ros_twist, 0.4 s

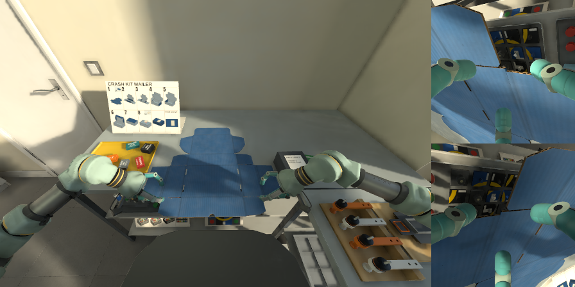R 405 -203 877, 13 51 -85, 21 82 53, 58, tips 0 -37 147, 32 19 146, -32 18 146. L 399 230 878, 14 -51 -85, -23 82 -53, 59, tips 0 38 147, 32 -19 147, -33 -19 146. Base. Head 0 42. Camera 108 0 1407, 74 0 -67, 0 -100 0

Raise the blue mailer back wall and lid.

right_twist: {linear: {x: -0.007, y: 0.102, z: 0.062}, angular: {x: 0.05, y: -0.14, z: 0.07}}
right_gripper: {position: 0.034}
right_thumb: {thumb_x: 0.000, thumb_y: 0.007, thumb_z: 0.002}
right_index: {index_x: -0.009, index_y: -0.007, index_z: 0.000}
right_middle: {middle_x: 0.010, middle_y: -0.008, middle_z: 0.001}
left_twist: {linear: {x: 0.101, y: 0.015, z: 0.087}, angular: {x: -0.24, y: -0.12, z: 0.00}}
left_gripper: {position: 0.063}
left_thumb: {thumb_x: 0.000, thumb_y: 0.003, thumb_z: -0.001}
left_index: {index_x: 0.005, index_y: -0.003, index_z: 0.000}
left_middle: {middle_x: -0.002, middle_y: -0.003, middle_z: 0.000}
cmd_vel: {linear: {x: 0.000, y: 0.000}, angular: {z: 0.000}}
head: {pan: 0.00, tilt: 0.00}
